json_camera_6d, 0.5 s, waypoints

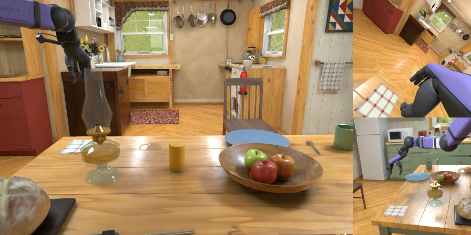R -392 -150 959, 2 97 26, -7 -26 96, 56, tips 15 12 122, 21 83 124, 4 83 123, -12 83 120, -28 85 106. Base. Camera 390, -1 -97 -26
{"arm": {"position": [-0.392, -0.150, 0.959], "rotation": [-0.997, 0.037, -0.067, -0.074, -0.256, 0.964], "gripper": 0.056, "thumb": [0.015, 0.012, 0.122], "index": [0.021, 0.083, 0.124], "middle": [0.004, 0.083, 0.123], "ring": [-0.012, 0.083, 0.120], "little": [-0.028, 0.085, 0.106]}, "base": [0.000, 0.000, 0.000]}

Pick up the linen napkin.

{"arm": {"position": [-0.390, -0.154, 0.966], "rotation": [-0.996, 0.038, -0.076, -0.083, -0.257, 0.963], "gripper": 0.056, "thumb": [0.015, 0.012, 0.122], "index": [0.021, 0.083, 0.123], "middle": [0.004, 0.083, 0.123], "ring": [-0.012, 0.083, 0.120], "little": [-0.028, 0.085, 0.106]}, "base": [0.000, 0.000, 0.000]}
